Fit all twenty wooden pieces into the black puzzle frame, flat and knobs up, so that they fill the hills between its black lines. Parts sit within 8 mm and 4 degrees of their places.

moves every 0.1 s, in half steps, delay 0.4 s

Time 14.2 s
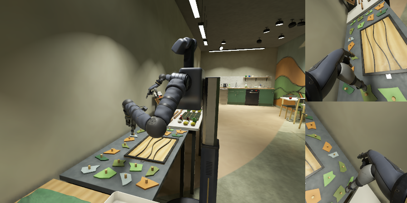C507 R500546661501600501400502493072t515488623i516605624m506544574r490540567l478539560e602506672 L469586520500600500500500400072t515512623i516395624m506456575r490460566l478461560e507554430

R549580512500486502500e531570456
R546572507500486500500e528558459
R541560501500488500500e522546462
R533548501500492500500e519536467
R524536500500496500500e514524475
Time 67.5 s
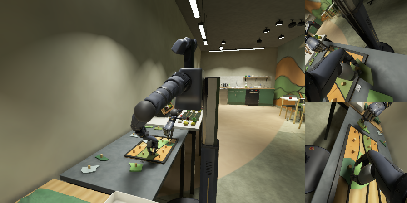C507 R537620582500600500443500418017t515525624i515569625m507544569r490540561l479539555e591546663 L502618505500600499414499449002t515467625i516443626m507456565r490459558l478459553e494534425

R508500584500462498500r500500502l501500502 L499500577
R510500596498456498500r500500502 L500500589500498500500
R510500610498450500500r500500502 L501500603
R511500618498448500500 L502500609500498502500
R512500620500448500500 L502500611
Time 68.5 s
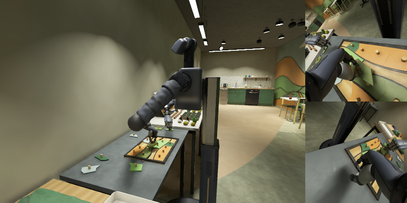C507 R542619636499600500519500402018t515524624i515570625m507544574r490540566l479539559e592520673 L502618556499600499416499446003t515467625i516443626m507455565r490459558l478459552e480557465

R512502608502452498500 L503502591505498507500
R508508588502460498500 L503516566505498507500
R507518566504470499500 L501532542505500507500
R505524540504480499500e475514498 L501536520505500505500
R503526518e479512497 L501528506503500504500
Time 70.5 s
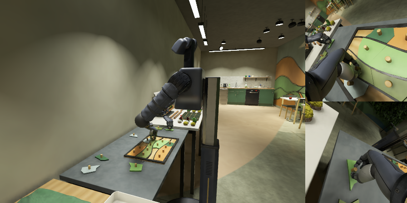C507 R546631681500600500577500436007t515532624i515563625m507544574r490540566l479539559e577530672 L502629593499600501419500441003t516467624i516443626m507455565r490458557l478459552e485564504

R500482498t501507497i501493497m500500497r500500497l500500498 Lt500498500i500502500
R499464494500502500500 Lt500501500i500499500
R493444473500508500500t500508498i501492498m500500497r500500497l501500497 Lt500502500i500498500
R485432448500516500500m500500497r500500497l501501497 L500498498t500503499i500497499
R474454415500526500500m500500497 L497482496t500504500i500496500
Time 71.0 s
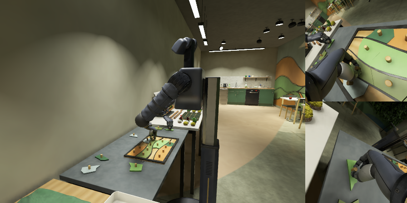C507 R546630681500600500577500436003t515534625i516560626m507544574r490540566l479539559e577530672 L502629593500600501419500441003t516467624i516443626m507455565r490458557l478459552e485564505

R465484388500532500500t501508498m500500497r500500497l500500498 L492464491500496500500t500509500i499489499m500502503r500501504l500501503
R461500377500536500500m500500497r500500497l500500498 L475452472500486500500t500506500m500501505l500501504
R463502376500538500500e492506499 L453450447500474500500m500500505l500501503
R463500374500538500500m500500497r500501498l500501498 L432468422500464500500m500499504r500502503l500500502
R463498372498538500500 L420488406500456500500m500499503r500502503l500500502e485486383
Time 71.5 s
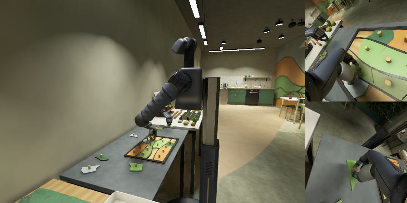C507 R542618667500600500566501425002t514535624i516559626m507544569r490540561l479540555e583523674 L501627593500600501419500441009t515471624i516438626m507455565r490458557l478459552e485563504

R465500374498538500500 L414500399500454498500i500501500r500501503e494482379
R463502376498538502500r500501499l500501500 L414502399500454498500m499500502r500500502l500500502
R461504377498536502500 L415502401500452500500r500500502
R463502376500536502500 L413500403500452500500m500500502r500500502
R463502374500538502500e455536485 L413500401500454500500m500500502r500499501l501501502
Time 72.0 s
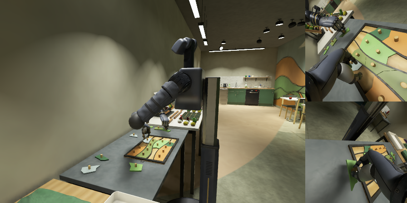C507 R532618633501600501537501407002t515535624i516559626m507544565r490541558l479540552e581525673 L485618574499600501441500419018t515476624i515429625m507456571r490461563l478460557e479560482

R463500374498538502500 L414502399498454500500
R461500375498536502500 L413502401498452500500l501501501
R463502376498536500500 L413500401500452500500
R465502376498538502500 L413500401500454500500
R463500376501538504500 L415500401500454500500
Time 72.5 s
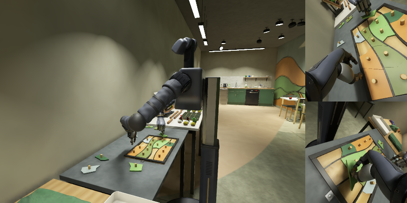C507 R522618600501600501503501400002t515535624i516559626m507544565r490542557l478541552e573534670 L462618547500600501481501402018t515476624i515430625m506456574r490460566l478461559e483554454

R463500374501538506500 L415500401500452500500e512470462
R465500376499538508500 L413500401500452502500
R465500376500538510500 L413500401498454502500
R466500378502538512500 L415500403498454500500
R466500382500536512500 L418500406500454500500
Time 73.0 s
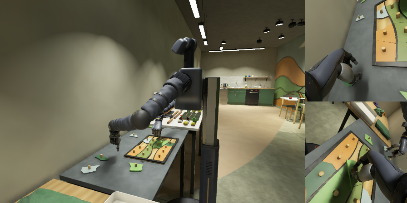C507 R513618566500600501470501405002t515535624i516559626m507544565r490542557l478541552e559551658 L438619520500600501526500403018t515476624i515430625m506456574r490460566l479461560e489546438

R470504391500532510500 L422502409500458500500
R478520416500526510500 L435508426500464500500
R487534443501518508500 L450514445500472502500
R495540472501508506500t502508498 L470522468498484502500
R498534490501502506500 L488526488498494500500
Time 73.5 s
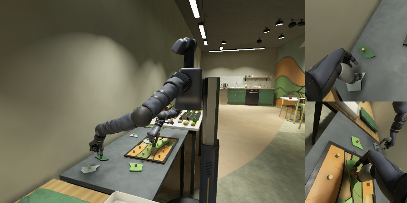C507 R503618534492600501440496420002t515535624i516559626m507544565r490542557l478541552e554575629 L415619493500600501564500423018t515476624i515430625m506456574r490460566l479461560e490541432

R500520498 L498516498
L500504500
hold
hold
R502502502496504503500 L498512500t500497500i500503500
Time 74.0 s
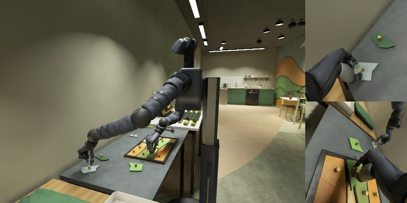C507 R500626523487599503432493427002t515535624i516559626m507544565r490542557l478541552e557582612 L406624483500600501577500436018t515476624i515430625m506456574r490460566l479461560e489544435

R504504501493508505500 L498522502t500496500i500504500
R504506501 L498528502
R502510500498502498500 L498526500t500496500i500504500
R494514501498502486500 L500522500i500504500
R490514500496500474500 L500514500t500497500i500504500
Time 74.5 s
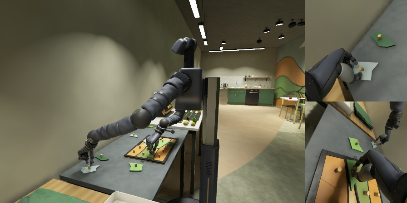C507 R501626523485599502430491429002t515535624i516559626m507544565r490542557l478541552e559582612 L406626482500600500577500436016t515475624i515431625m506456574r490460566l479461560e489545436

R492508499495500481500 L500506500t500497500i500504500
Lt499497500i500504500
R502500502500500498500 Lt499497500i500504500
Lt499497500i500505500
R500502500 Lt500496500i500505500
